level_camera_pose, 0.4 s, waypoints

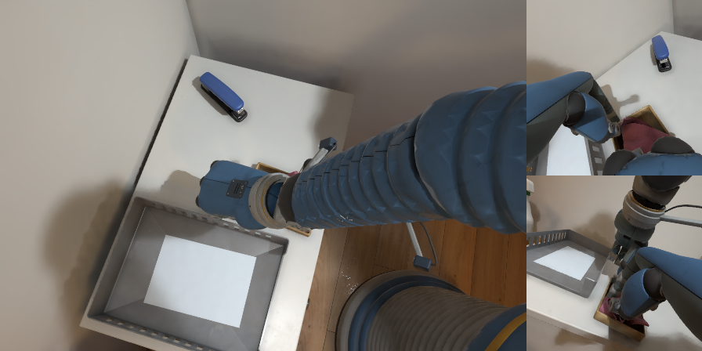R 73 778 165, -37 93 -4, -89 -34 29, 0, tips 26 63 198, 35 84 201, 11 72 101, -19 69 90. L -46 785 198, 5 100 -2, 93 -5 -36, 0, tips 27 -62 198, 31 -88 201, 11 -72 103, -19 -68 91. Camera 817, 0 95 31, 100 0 0
R518694291463593496411466529000t500500500i500500500m500500500r500500500 L489696300505600498593495464000t500500500i500500500m500500500r500500500

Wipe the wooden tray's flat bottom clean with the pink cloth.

R520696297464593494410467528000t504521492i500475490m500499501 L488696300505600498593494463000t501491497i500509497m500500499
